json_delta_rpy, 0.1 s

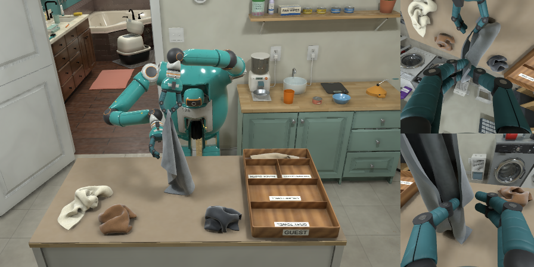R 577 -137 1003, 90 21 -38, 22 -97 0, 27, tips 0 -22 146, 12 22 146, -12 21 146. L 574 -93 1206, 34 -16 -93, -21 95 -24, 0, tips 0 6 143, 12 -6 145, -12 -7 145. Base. Camera 1977 69 1878, -87 -2 -48, 0 100 -3

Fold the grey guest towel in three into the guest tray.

{"right": {"position": {"x": 2.2, "y": -0.1, "z": -0.9}, "grip": 0.22}}
